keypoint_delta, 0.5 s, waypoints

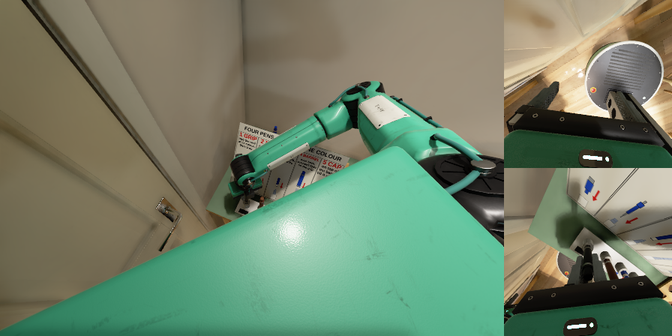R -22 753 305, 0 100 0, 91 0 41, 17. L -294 966 -122, 0 100 0, 90 0 43, 110. Base. Head -26 60. Camera 1672, 0 87 50, 100 0 0

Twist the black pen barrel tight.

R500500500517500529483501475 L500500500 B500500500
